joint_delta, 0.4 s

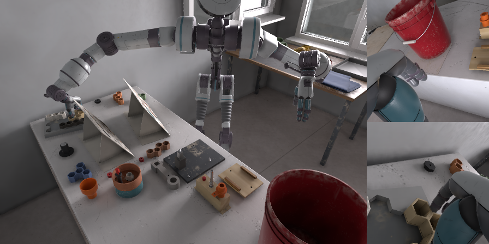R joints 55 86 -58 59 95 -97 163, 317 -916 67, 1 2 -100, -97 25 -1, 42, tips 22 16 153, 22 101 155, 9 55 78. L joints 9 61 36 139 62 -88 28, 490 437 317, 0 0 -100, -100 0 0, 119, tips 21 14 152, 30 -130 154, 6 -130 154. Torso joints 435. Base. Camera 1628 53 1028, -80 -14 -59, -16 99 -2

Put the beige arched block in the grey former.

R494491498494500510500485t502527496i503473496m500500500 B500500500
